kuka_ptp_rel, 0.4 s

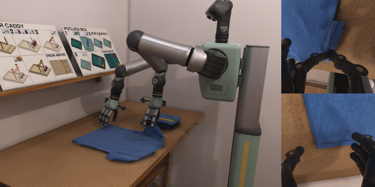R joints 88 -2 -110 56 -63 -1 70, 662 28 845, 22 5 -97, 14 99 8, 96, tips 0 -60 146, 23 54 147, 0 55 147, -23 54 147. L joints 107 6 -118 121 -68 3 -77, 367 48 885, 2 14 -99, -13 -98 -14, 0, tips 0 11 144, 23 -78 145, 0 -6 144, -23 -77 145. Torso joints 735. Base. Camera -13 1366 1363, 33 -92 -22, -94 -34 4

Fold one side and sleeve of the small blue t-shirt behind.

R: PTP_REL {A1 -0.46, A2 -2.99, A3 -1.12, A4 -7.20, A5 -2.49, A6 5.71, A7 -3.96}
R: GRIP(74.8)
R: SET_thumb({thumb_x 0.0, thumb_y 9.5, thumb_z -0.5})
R: SET_index({index_x 0.0, index_y -10.0, index_z 0.0})
R: SET_middle({middle_x 0.0, middle_y -9.6, middle_z 0.0})
R: SET_ring({ring_x 0.0, ring_y -10.3, ring_z 0.0})
